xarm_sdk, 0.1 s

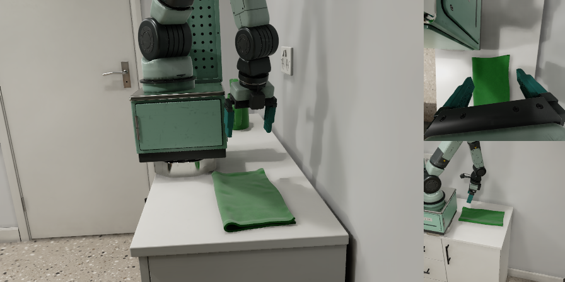R 167 178 950, -30 -7 -95, -23 97 0, 94. Camera 1075 78 1174, -96 1 -27, 2 100 -5
arm.set_servo_cartesian([167.3, 178.2, 949.9, -180.0, -18.1, -166.5])
arm.set_gripper_position(850)

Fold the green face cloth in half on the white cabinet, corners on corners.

arm.set_servo_cartesian([174.5, 173.7, 956.9, -179.8, -18.1, -166.5])
